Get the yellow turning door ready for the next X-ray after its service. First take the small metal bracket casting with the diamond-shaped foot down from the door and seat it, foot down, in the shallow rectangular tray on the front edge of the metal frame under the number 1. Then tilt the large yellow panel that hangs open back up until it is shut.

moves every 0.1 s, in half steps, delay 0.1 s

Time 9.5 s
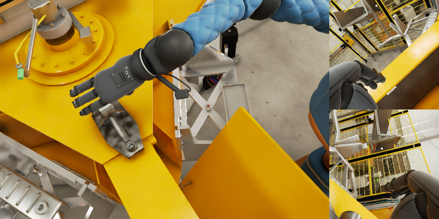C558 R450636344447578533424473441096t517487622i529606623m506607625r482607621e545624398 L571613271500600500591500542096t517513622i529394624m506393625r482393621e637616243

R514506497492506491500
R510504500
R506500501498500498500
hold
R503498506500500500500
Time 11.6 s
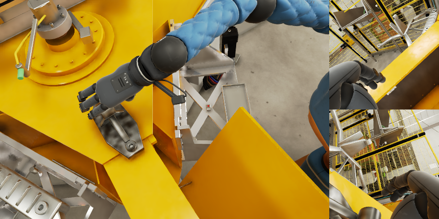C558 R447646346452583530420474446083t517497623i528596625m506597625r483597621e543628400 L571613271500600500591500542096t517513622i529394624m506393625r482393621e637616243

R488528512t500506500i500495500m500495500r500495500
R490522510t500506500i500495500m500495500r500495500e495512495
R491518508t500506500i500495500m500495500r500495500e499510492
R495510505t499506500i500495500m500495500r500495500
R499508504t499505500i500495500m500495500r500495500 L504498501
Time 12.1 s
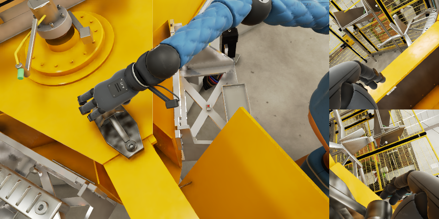C558 R443653348452582530421474445066t517506623i527588625m506589624r484589621e541631401 L571613271500600500591500542096t517513622i529394624m506393625r482393621e637616243

Rt500505500i500495500m500495500r500495500
Rt500505500i500495500m500495500r500495500
Rt500505500i500495500m500495500r500495500
Rt500504500i500495500m500495500r500495500
Rt500504500i500495500m500495500r500495500
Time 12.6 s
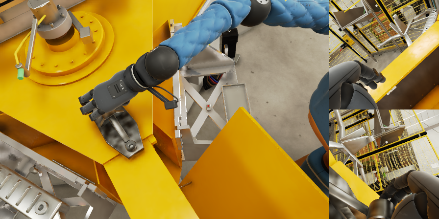C558 R443653348452582530421474445051t517513623i527580625m506581625r484581621e541631401 L571613271500600500591500542096t517513622i529394624m506393625r482393621e637616243

Rt500504500i500495500m500495500r500495500
Rt500504500i500495500m500495500r500495500
Rt500504500i500495500m500495500r500495500
Rt500504500i500495500m500495500r500495500
Rt500504500i500495500m500495500r500495500
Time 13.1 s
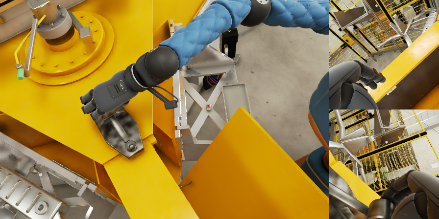C558 R443653348452582530421474445038t517519623i526572625m506574625r485573621e541631401 L571613271500600500591500542096t517513622i529394624m506393625r482393621e637616243

Rt500504500i500495500m500499500r500495500
Rt500499500i500495500r500495500
Ri500495500m500501500r500495500
Rt500505499i500498499m500498499r500496500
Rt501518496i499492497m500494498
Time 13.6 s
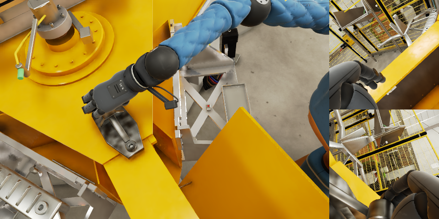C558 R443653348452582530421474445034t517520623i525567625m506574625r486565621e541631401 L571613271500600500591500542096t517513622i529394624m506393625r482393621e637616243

Rt503528492i499486495m500491497
Rt503530491i499484495m500490497
Ri499483495m500489497r500499500
R503498504t504525491r500498500
Rt505525491i499487496
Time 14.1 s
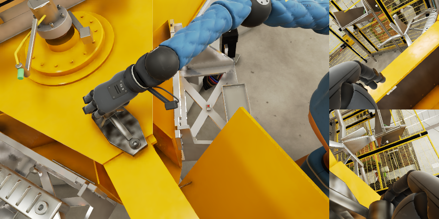C558 R443653348453583531420475445022t515528622i525562623m506572624r486563621e541631401 L571613271500600500591500542096t517513622i529394624m506393625r482393621e637616243

Ri499488496
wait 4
R510482508496502499500
R517466513495504493500
R532446519496506491500t505528490i499485495m500488497r500498500
R549434526496508491500
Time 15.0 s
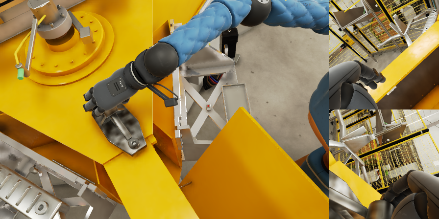C558 R445650350457585530418477447021t517529622i525562624m506571624r486562621e542628401 L570613271500600500591500542096t517513622i529394624m506393625r482393621e637616243

R568436536497510494500
R576452549498510498500e517456572
R578470561498510498500e522462585
R580482569498510498500e522472587 L503498504
R580492571500510498500e522484585
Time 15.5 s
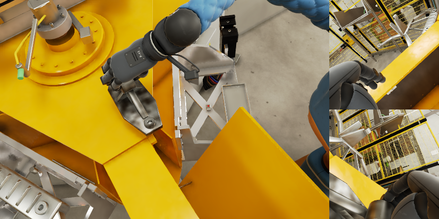C558 R463640362462587533413479455021t517529623i525562624m506571624r486561621e548617423 L571612271500600500591500542096t517513622i529394624m506393625r482393621e637616242

R580498569499510496500e523490581
R579504567497510496500e525496579
R579510567498512498500e526504577
R578520569500512498500e523514571
R573528568499510496500e523520569
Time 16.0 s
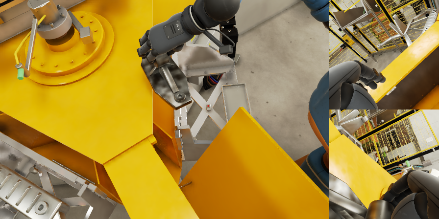C558 R483643381466587535409479464021t517529623i525562624m506570624r486561621e555618447 L571613271500600500591500542096t517513622i529394624m506393625r482393621e637616242

R563538568499510496500e520528565
R555548567500510498500e517536562
R548560562500510498500e515544558
R541566558499510496500e505560552
R536572554499510496500
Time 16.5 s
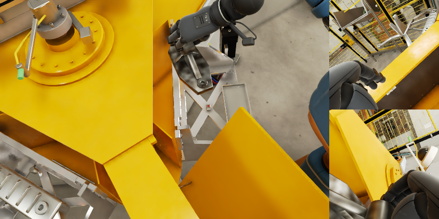C558 R499658400470588538406480472021t517529623i525562624m506571624r486561621e560630465 L571613271500600500591500542096t517513622i529394624m506393625r482393621e637616243

R532576553500510498500
R527580550500510498500
R526582544498510498500
R524584540498510498500
R523584538500510498500
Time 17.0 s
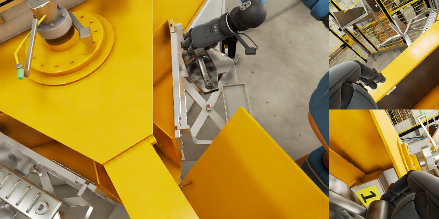C558 R506683414475588540404481481021t517529623i525562624m506571624r486561621e564648477 L570613272500600500591500542096t517513622i529394624m506393625r482393621e637616243

R521586535500510498500
R520588531498510498500e513552518
R520588529498510498500e513546516
R521588527498508500500e512534512
R525586524498508500500t502528489i499486495e512526508
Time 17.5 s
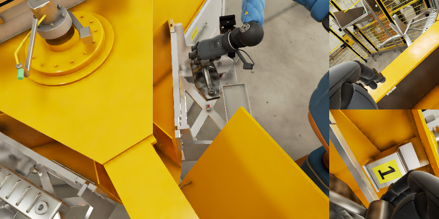C558 R510709424480589542402483490021t517529623i525562624m506571624r486561621e569662482 L570613271500600500591500542096t517513622i529394624m506393625r482393621e637616243

R531588523498508498500e507522505
R538586519498508498500e502520502 Le496502501
R544582518500508500500e497516496
R552580515500506500500e495516493
R557576514498506500500e492520491
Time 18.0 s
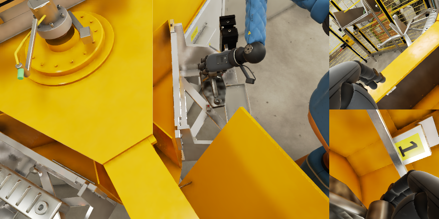C558 R519736431483589543402483497021t516529622i525562624m506571624r486561621e569667482 L571612272500600500591500542096t517513622i529394624m506393625r482393621e637616243

R565572512498508498500e490522492
R569568512498506498500e490528488
R571558511498506498500e492530487
R567548508e492530487
R556538506500504500500e492528489
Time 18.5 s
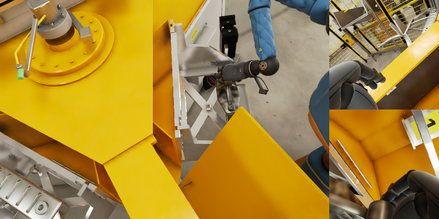C558 R537756435486589543401483503021t516529622i525562624m506571624r486561621e565675479 L571613271500600500591500542096t517513622i529394624m506393625r482393621e637616243

R548528505500504500500e498528490
R535518502
R524510500498502498500
R514500499
hold
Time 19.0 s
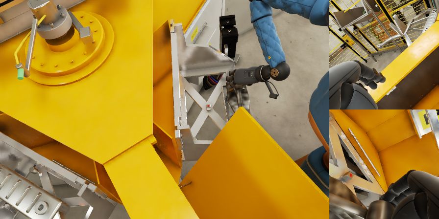C558 R546765436488589543402484506021t516529622i525562624m506571624r486561621e565680477 L571613271500600500591500542096t517513622i529394624m506393625r482393621e637616243

hold
Rt505528489m500489497
hold
hold
R503492493
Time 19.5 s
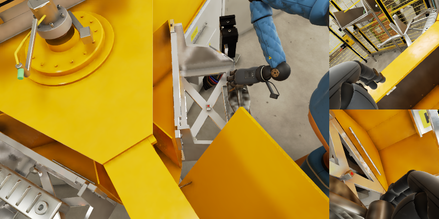C558 R546765436488589544401484506021t517529623i525562624m506571624r486561621e565680477 L571613271500600500591500542096t517513622i529394624m506393625r482393621e637616243

hold
hold
hold
R503502493
R501514492498500498500
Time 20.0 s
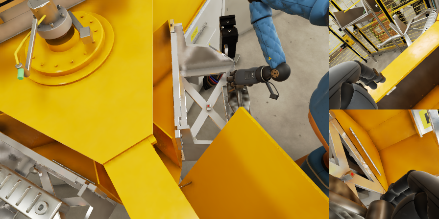C558 R546765436488589544401484506021t517529623i525562624m506571624r486561621e564681476 L571613271500600500591500542096t517513622i529394624m506393625r482393621e637616243

R498520490
R498520490
R501518492
R503514495
R506510497
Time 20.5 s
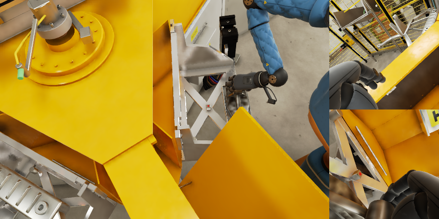C558 R545772434489589543401485506021t517529623i525562624m506571624r486561621e561686472 L570613271500600500591500542096t517513622i529394624m506393625r482393621e637616243

R504508497
R504508497
R504506497
R504500499
hold
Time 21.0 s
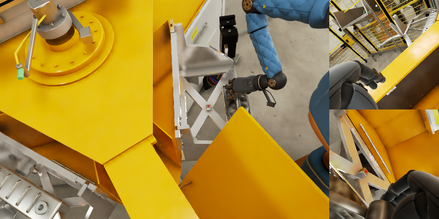C558 R545777434489590543401485506021t517529623i525562624m506571624r486561621e561688471 L571613271500600500591500542096t517513622i529394624m506393625r482393621e637616243

hold
hold
R504498499502500500500t501515496i500493498m500495499
Rt499500500i500499500m500499500
Rt500499500i500501500m500501500r500501500
Rt500498500i500501500m500501500r500502500
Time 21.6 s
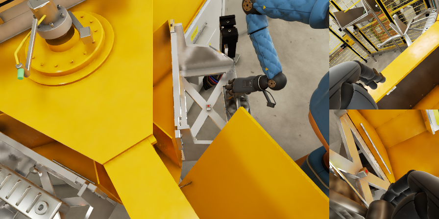C558 R545777434488589544401485506024t517528622i525564624m506573625r486562621e560688470 L571613271500600500591500542096t517513622i529394624m506393625r482393621e637616243

Rt500498500i500502500m500502500r500503500
Rt500497500i500502500m500503500r500504500
Rt500489501i501511500m500508500r499513500
R502498500t500481501i502520500m500513500r498518500
Rt500482501m500512500
Rt500491500i501509500m500506500r499511500
Rm500501500
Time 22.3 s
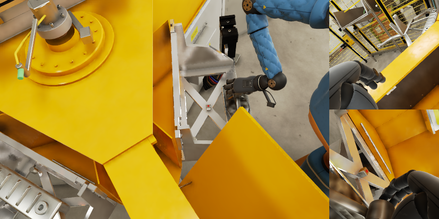C558 R545777434489589544401485506060t517509624i527584624m506587625r484581621e560688470 L571613271500600500591500542096t517513622i529394624m506393625r482393621e637616243

Rm500498500
hold
hold
R500480502
R496462503498498500500
R494446501496496503500
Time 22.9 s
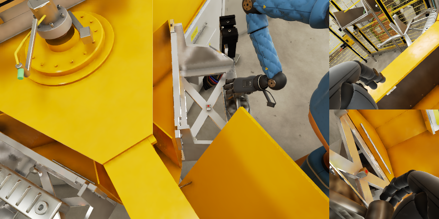C558 R544774434489589543401485505061t517508623i527585625m506585625r484585621e562685473 L571613271500600500591500542096t517513622i529394624m506393625r482393621e637616243

R493438495495492507500
R487442484493486516500
R483454475488480521500
R481464465486476523500
R482470459484474525500
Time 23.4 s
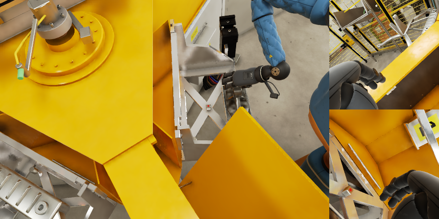C558 R540760430473590534404473494061t517508623i527585625m506585625r484585621e567679479 L571613271500600500591500542096t517513622i529394624m506393625r482393621e637616243

R489474451484474523500
R497476448484476521500
R504476442482476522500
R509476439482474522500
R515476438483474519500
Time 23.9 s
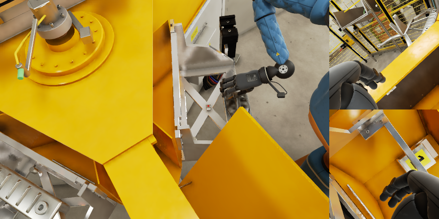C558 R537753414448585510416451478061t517508623i527585625m506585625r484585621e566682477 L571613271500600500591500542096t517513622i529394624m506393625r482393621e637616243

R519472438483474519500
R523470435481472520500
R524468433481472518500
R526466432483472517500
R528462432483472517500
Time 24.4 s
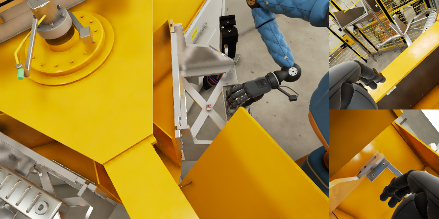C558 R541745395435573481433433468061t517508623i527585625m506585625r484585621e564687474 L571613271500600500591500542096t517513622i529394624m506393625r482393621e637616243

R528460432481472518500
R527460434481472518500
R525458436482472515500
R521456439482472515500
R517456446483474517500
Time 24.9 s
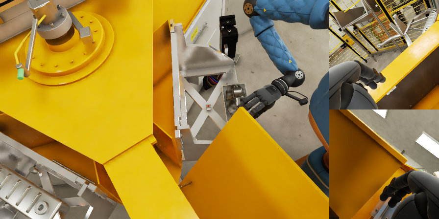C558 R548735377433559455452419466061t517508623i527585625m506585625r484585621e561691470 L571613271500600500591500542096t517513622i529394624m506393625r482393621e637616243

R510460453482476515500
R500462465486480513500
R492462477492484510500
R487462484
R483462487498498500500
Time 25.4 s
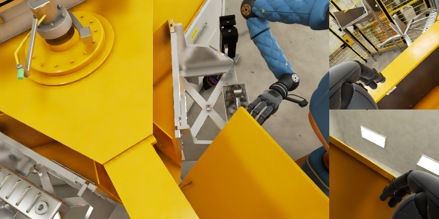C558 R548723365438543434471410469061t517508623i527585625m506585625r484585621e559689468 L571613271500600500591500542096t517513622i529394624m506393625r482393621e637616243

R486466488
R486468488e489482498
R483466485
R474460478498502502500m500507500r499507500
R462452470m500513501r499511500
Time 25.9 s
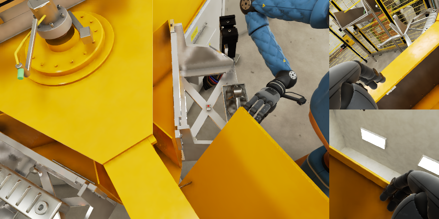C558 R545717363438543434470410469055t517508623i527585625m506575624r485575621e557686468 L572612272500600500591500542096t517513622i529394624m506393625r482393621e637616243

R450446462m500518501
R443442456500500502500m500520502r498517501
R438442450502500502500m500523502r498519501
R433444445503500504500m500526502r498521501
R430446442503500504500m500529501r498523500e468474467
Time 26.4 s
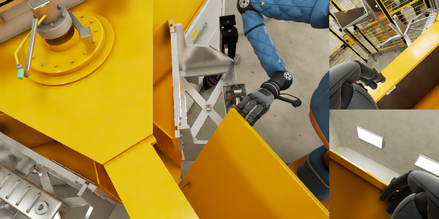C558 R535707356436542435469409472054t517508623i527585625m506573623r485574621e552683463 L571612272500600500591500542096t517513622i529394624m506393625r482393621e637616242

R430446440m500529500r498523499e467468463
R430448438505500503500m500527499r498522497
R434450437505500503500m500524499r498519497
R436452439m500521498
R436452441503500504500m500517498r499511498e472476458
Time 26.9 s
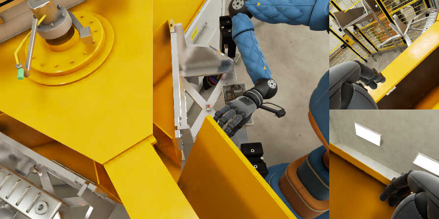C558 R517699343435542437467410473062t517508623i527585625m506589625r483591621e544679453 L570613272500600500591500542096t517513622i529394624m506393625r482393621e637616242

R439456442r499508499e472472456
R441460446505500505500m500513499r499506499
R444466449m500511499r500504499
R453470454m500510499r500502499
R461474462503500504500m500508499r500501500
